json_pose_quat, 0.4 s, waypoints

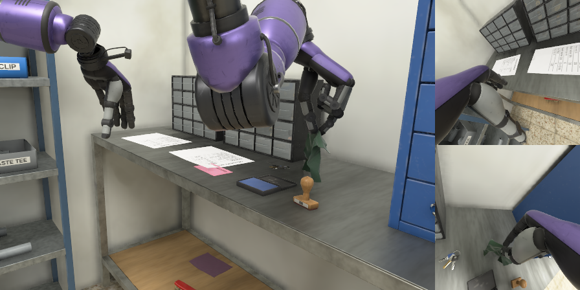R 639 -687 1050, 0 9 -100, 0 -100 -9, 0, tips 27 71 215, 29 95 217, 12 79 110, -18 75 98, -39 73 89. L 764 -25 1008, 0 0 -100, -100 0 0, 168, tips 26 19 216, 37 -182 218, 7 -183 219, -22 -184 213, -49 -181 180. Camera -349 -502 1207, 97 11 -22, 11 -99 1
{"right": {"position": [0.639, -0.687, 1.050], "rotation": [0.047, -0.999, 0.001, -0.002], "gripper": 0.000, "thumb": [0.027, 0.071, 0.215], "index": [0.029, 0.095, 0.217], "middle": [0.012, 0.079, 0.110], "ring": [-0.018, 0.075, 0.098], "little": [-0.039, 0.073, 0.089]}, "left": {"position": [0.764, -0.025, 1.008], "rotation": [0.001, 0.707, -0.707, 0.000], "gripper": 0.168, "thumb": [0.026, 0.019, 0.216], "index": [0.037, -0.182, 0.218], "middle": [0.007, -0.183, 0.219], "ring": [-0.022, -0.184, 0.213], "little": [-0.049, -0.181, 0.180]}}

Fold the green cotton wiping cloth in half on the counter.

{"right": {"position": [0.638, -0.729, 1.023], "rotation": [-0.009, -1.000, -0.002, -0.001], "thumb": [0.028, 0.085, 0.210], "index": [0.031, 0.082, 0.212], "middle": [0.011, 0.079, 0.110], "little": [-0.038, 0.073, 0.089]}, "left": {"rotation": [0.000, 0.707, -0.707, 0.000]}}
